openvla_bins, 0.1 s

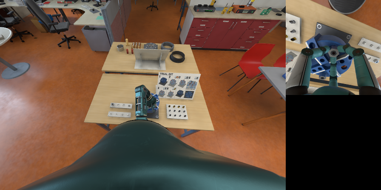R 56 105 836, 0 53 85, -97 -21 13, 24, tips 0 -20 152, 18 11 152, -17 10 152. Camera 964, 0 -53 -85

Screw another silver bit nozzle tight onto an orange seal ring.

128 127 127 128 126 124 19 128 125 129 132 130 130 124 130 130
